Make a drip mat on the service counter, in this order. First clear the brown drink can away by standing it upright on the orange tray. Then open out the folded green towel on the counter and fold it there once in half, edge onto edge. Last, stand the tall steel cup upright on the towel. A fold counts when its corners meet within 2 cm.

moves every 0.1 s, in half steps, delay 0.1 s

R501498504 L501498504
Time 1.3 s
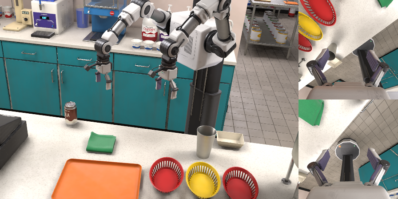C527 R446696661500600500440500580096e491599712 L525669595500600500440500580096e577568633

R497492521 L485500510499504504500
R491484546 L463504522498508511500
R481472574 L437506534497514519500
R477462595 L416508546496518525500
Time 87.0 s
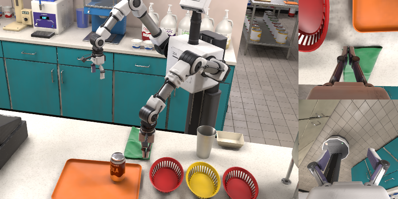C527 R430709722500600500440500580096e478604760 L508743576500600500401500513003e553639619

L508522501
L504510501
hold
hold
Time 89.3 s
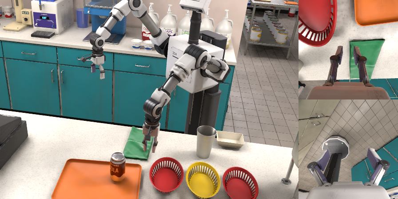C527 R430709722500600500440500580096e478604760 L514729577499600500403499524030e563627621

L559476513500510498500
L549482513502508498500
L536486510502506498500
L519494507500504498500
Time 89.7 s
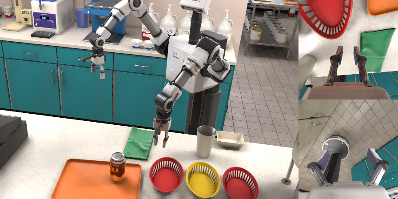C527 R430709722500600500440500580096e478604760 L525724579499600500405499531030e573621620

hold
L502498502
hold
hold
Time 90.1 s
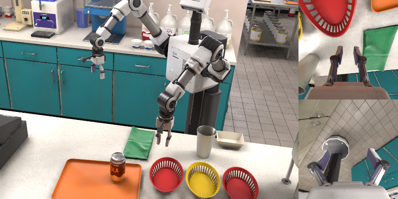C527 R430709722500600500440500580096e478604760 L526724579500600500405500531030e574621620

L520482511500502498515
L540462520
L559444529499504496500
L572436535497504494500
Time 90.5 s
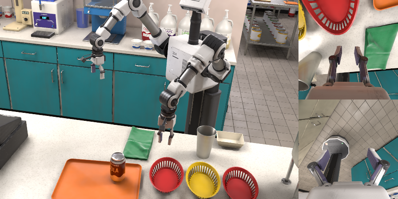C527 R430709722500600500440500580096e478604760 L531720582500600500405500532045e582615621

L581438538497504492500
L587444541499504492500
L592458542499506492500
L592472542499506492500
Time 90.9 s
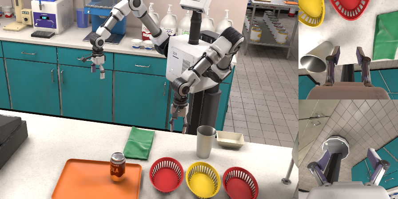C527 R430709722500600500440500580096e478604760 L547708589504600498407504536045e604609623

L587484541499506492500
L574494535499504492500
L557500527
L542500522
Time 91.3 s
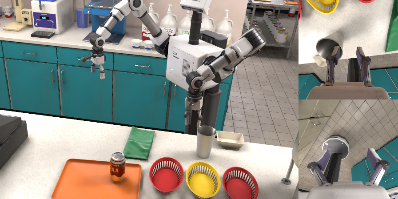C527 R431709722500600500440500580096e478604760 L563706596507600496408508539045e625613622

L525500514499500496500
L511498508
hold
hold
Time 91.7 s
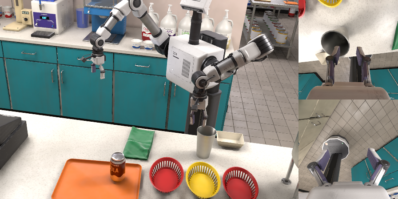C527 R430709722500600500440500580096e478604759 L568706598509600496408510539045e630615621

hold
L504524499
L508550499
L508566497
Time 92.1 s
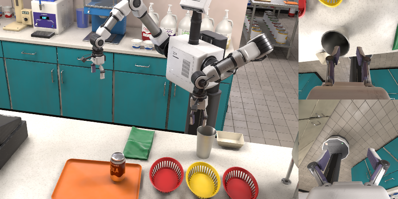C527 R430709722500600500440500580096e478604759 L568709598509599496408510539045e629618619

L508564497
L506550499
L504534501
L503516504
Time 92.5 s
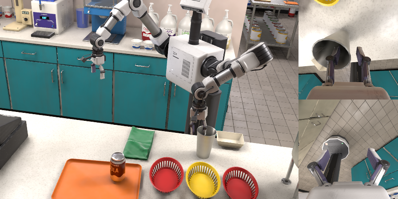C527 R430709722500600500440500580096e478604760 L569721596509600496408510539045e628624614

hold
hold
hold
hold
L502498502500500500460
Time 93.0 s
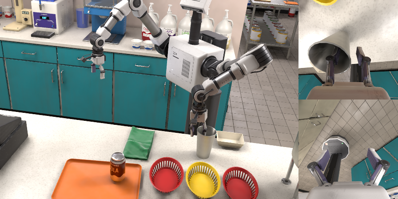C527 R430709722500600500440500580096e478604760 L569723596509600496408510539045e628625613

L502498502500500500460
L501498504500500500460
L501496504500500500475
hold
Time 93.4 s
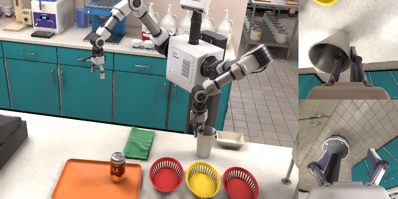C527 R430709722500600500440500580096e478604759 L569723596509600496408510539004e628625613

hold
hold
hold
L493472505
L479450509
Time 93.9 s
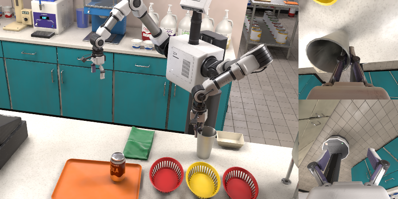C527 R430709722500600500440500580096e478604760 L569723596509600496408510539004e628624614

L451450520
L422468531
L402484536
L396492535
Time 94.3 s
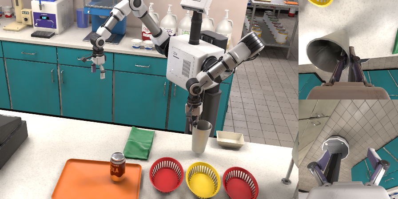C527 R431709722500600500440500580096e478604759 L558715600510599496409511539004e604608625

L398496534
L402498536
L402498536
L400496536
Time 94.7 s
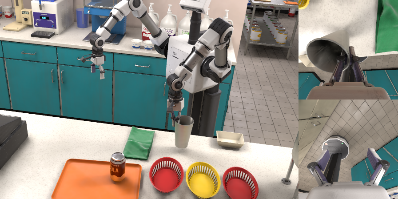C527 R430709722500600500440500580096e479604759 L537714607510599496409511539004e576602639

L398496536
L398498536
L400498534
L402498534
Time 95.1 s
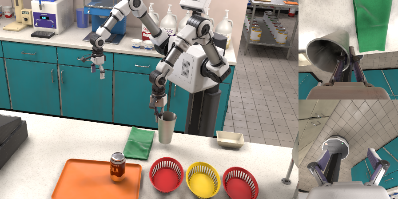C527 R430709722500600500440500580096e478604759 L516714614510599496409511539004e555606652

L402498534
L406498533
L418504529
L435512523
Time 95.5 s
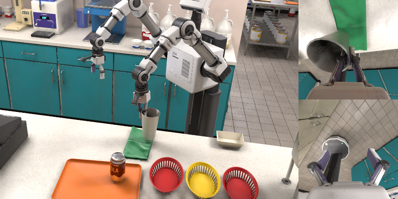C527 R430709722500600500440500580096e479604760 L496714621510599496409511539004e541613661

L460520514
L481524507
L496516503
hold
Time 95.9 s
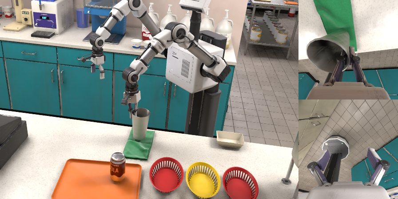C527 R430709723500600500440500580096e478604760 L488718623509600496408510539004e537618662

hold
hold
L502498500
L502500500
L502506500
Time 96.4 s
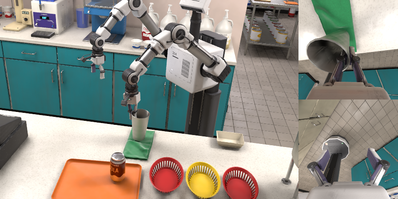C527 R430709723500600500440500580096e478604760 L488719623509600496408510539004e537618662

L502508502
L504510501
L504510501
L502510502
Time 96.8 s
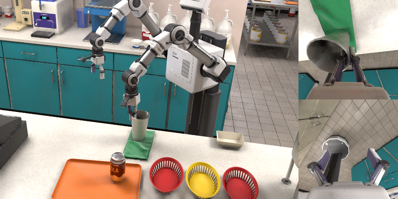C527 R430709722500600500440500580096e478604760 L488721623509600496408510539004e536619661

L502496500
L504494499
hold
hold
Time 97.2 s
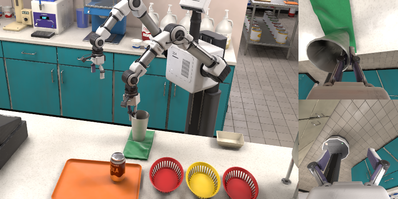C527 R430709723500600500440500580096e478604760 L488721623509600496408510539004e536619661

hold
hold
L502500502500500500534
hold
hold
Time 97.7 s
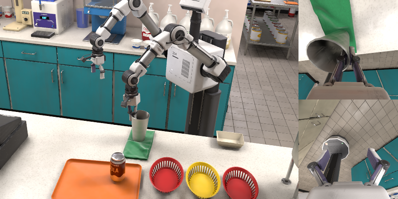C527 R430709723500600500440500580096e478604760 L488721623509600496408510539015e536619661

L504498499
hold
hold
hold
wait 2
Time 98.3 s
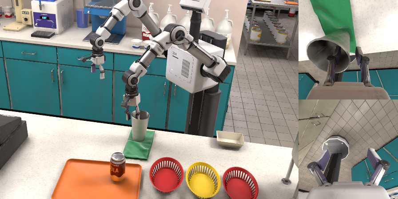C527 R430709723500600500440500580096e478604760 L489721623509600496408510539040e536619661

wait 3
L502476500
L500452502
L503426508500500498500
L512418514
L534424523
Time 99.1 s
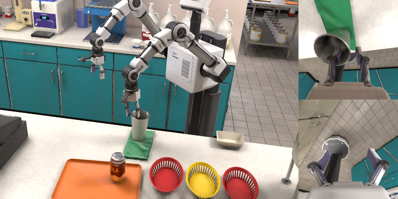C527 R430709722500600500440500580096e478604760 L489710624510599496409511539040e540613665

L554440532
L562456533
L555468530
L544476523
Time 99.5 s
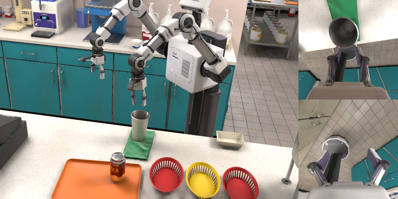C527 R430709723500600500440500580096e478604760 L498699630509599495409511539040e549603674

L533484517
L520490511
L509496505
hold
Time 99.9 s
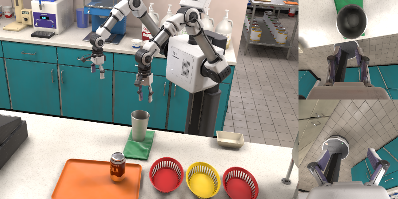C527 R430709722500600500440500580096e478604760 L504696633510599496409511539040e552600677

L504500499
hold
hold
L484510490
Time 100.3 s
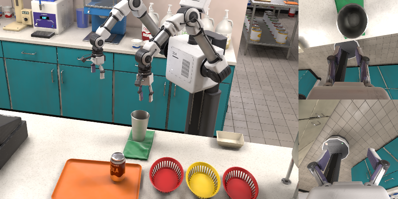C527 R430709722500600500440500580096e478604760 L504696633510599496409511539040e552600676

L462520478
L440534465
L433544460
L444558466
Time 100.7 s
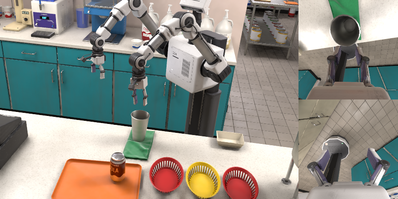C527 R430709722500600500440500580096e478604760 L493703627511599497409511539040e544609668

L464568475
L486568486
L501562494
L506548499
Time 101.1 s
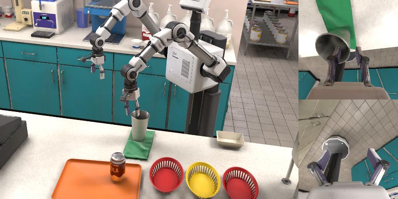C527 R430709722500600500440500580096e479604760 L488716623511599496409511539040e537617662

L506534499
L504516499
hold
hold
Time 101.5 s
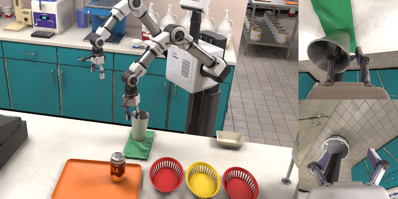C527 R430709722500600500440500580096e478604760 L489721623510599496409511539040e536619661

hold
L502498502500500500460
hold
hold
hold
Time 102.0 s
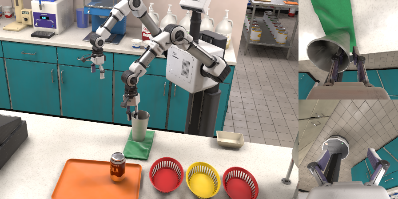C527 R430709722500600500440500580096e478604760 L488721623510599496409511539004e536619661

hold
hold
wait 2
L494478501
L480460503
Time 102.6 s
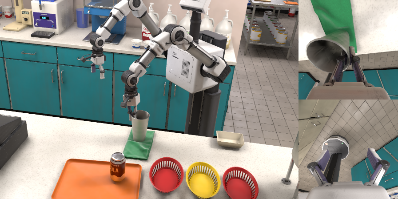C527 R430709722500600500440500580096e478604760 L488720623510599496409511539004e536619661

L457464509
L433480513
L419494515
L415498513
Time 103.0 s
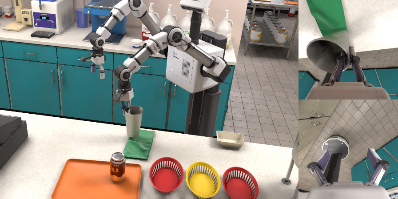C527 R430709723500600500440500580096e478604760 L476715625511599496409512539004e531625663

L419500513498502502500
L423500512
L437510512
L453522509
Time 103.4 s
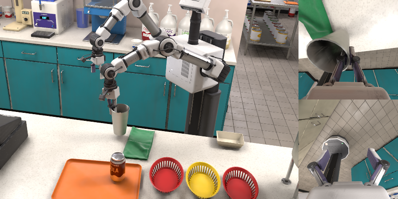C527 R430709723500600500440500580096e479604760 L460715628511599495409512540004e523639662

L474530504
L492526501500500502500
L502516500
hold
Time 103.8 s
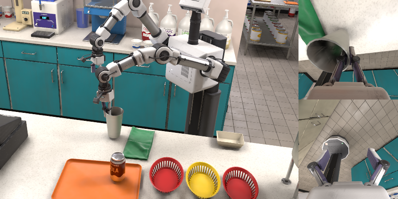C527 R430709722500600500440500580096e479604760 L455721628510599496409511540004e521645661

hold
hold
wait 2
L506496501
hold
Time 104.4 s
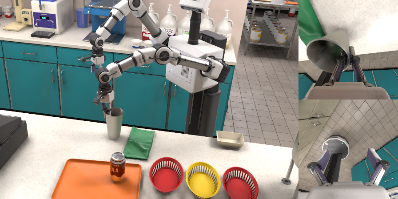C527 R430709723500600500440500580096e478604760 L456721628510599496409511539004e521645661

L506496501
hold
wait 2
L504502501
L504508501
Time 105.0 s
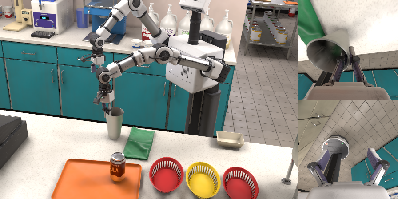C527 R430709723500600500440500580096e479604760 L456721628510599496409511539004e521645661

L504510501
L504510499
L506508499
L506496501
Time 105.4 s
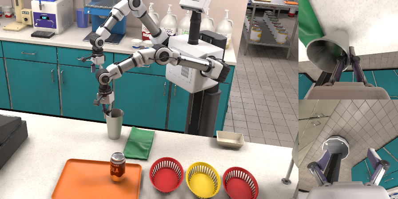C527 R430709723500600500440500580096e478604760 L456723628510599495409511539004e521646661

hold
hold
L504498499
hold
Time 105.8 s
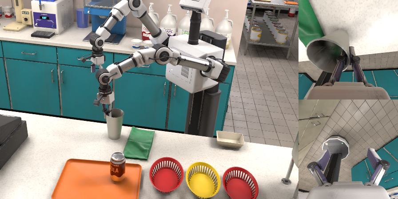C527 R430709722500600500440500580096e478604760 L456723628510599496409511539004e521646661

hold
L504498501500500500530
hold
hold
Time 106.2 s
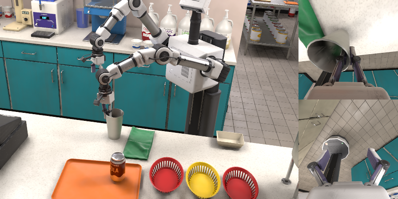C527 R430709723500600500440500580096e479604760 L456723628510599496409511539026e521646661

hold
hold
hold
L502470500
L502442502
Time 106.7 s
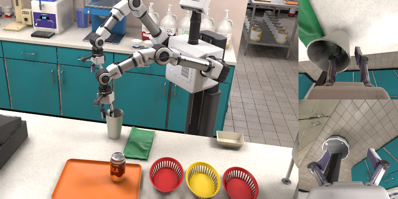C527 R430709723500600500440500580096e478604760 L456721628510599496409511539036e521646661

L513418504500498502500
L534418509501496504500
L568444509501494504500
L601482508503492504500
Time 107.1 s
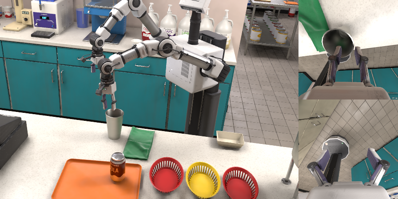C527 R430709723500600500440500580096e478604760 L464707630508600496407509537036e527631665

L619502508503490504500
L621508509503490504500
L617514510502490502500
L615522510502488502500
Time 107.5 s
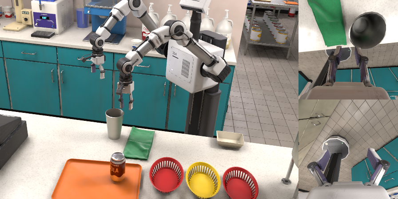C527 R430709723500600500440500580096e478604760 L485709631505600498405505531036e539613670

L609540509500488502500
L601556508501490504500
L589574510502490502500
L577582510502490502500
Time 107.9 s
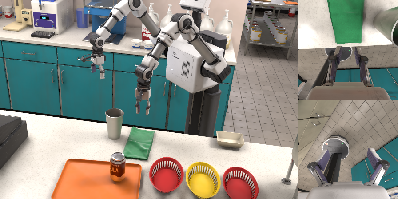C527 R430709723500600500440500580096e478604760 L505719633502600499403502524036e545607669

L564578508500492502500
L554568508500492502500
L542552508500494502500
L531538505500496502500
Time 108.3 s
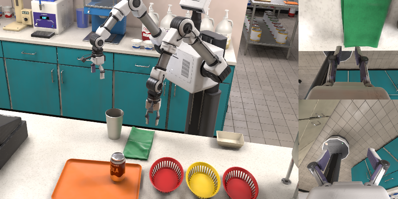C527 R430709722500600500440500580096e478604760 L516735634500600500402500518036e544611661

L519520503
hold
hold
hold
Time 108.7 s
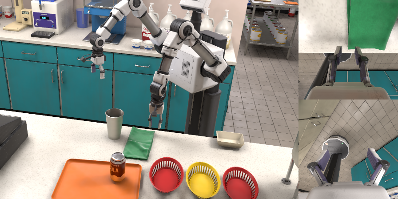C527 R430709722500600500440500580096e478604760 L518737635500600500402500517036e544612659

hold
hold
L498498502
hold
hold
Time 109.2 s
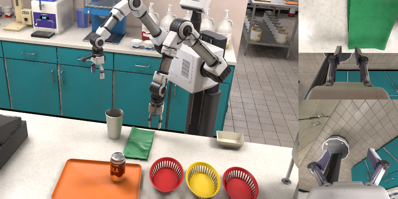C527 R430709722500600500440500580096e478604760 L517737635500600500402500517036e543612660

hold
L500520500500500500492
L498540500
L498544500
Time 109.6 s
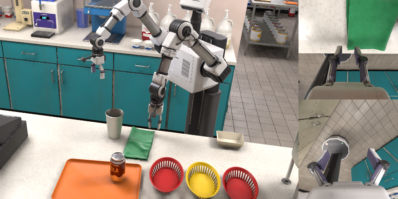C527 R430709723500600500440500580096e478604760 L517740635500600500402500518028e541615658

L500532500
L502516502
L502504502
hold
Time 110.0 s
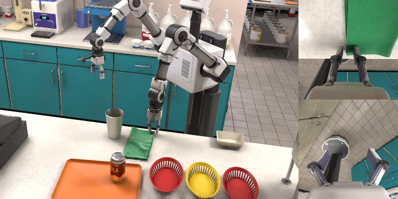C527 R430709722500600500440500580096e478604760 L517745635500600500402500518028e539618657

hold
hold
L502502502
L502506502
L502510502
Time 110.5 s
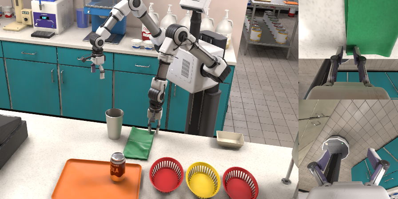C527 R430709722500600500440500580096e478604760 L517745635500600500402500518028e539618657

L502512502
L502512502
L502498502
hold
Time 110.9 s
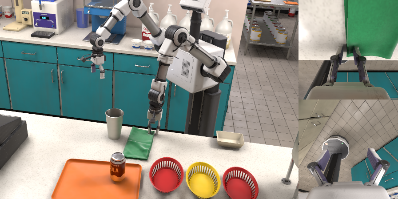C527 R430709723500600500440500580096e478604760 L517747635499600500402499517028e538619656

hold
hold
hold
hold
L502500500500500500472
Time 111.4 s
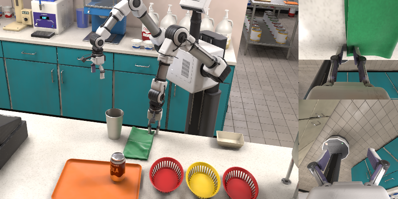C527 R430709723500600500440500580096e478604760 L517746635500600500402500517028e538619656

hold
hold
hold
hold
hold
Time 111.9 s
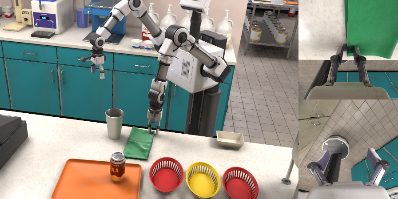C527 R430709723500600500440500580096e478604760 L517746635500600500402500518027e538619656

hold
L502500502
hold
hold
L503484508
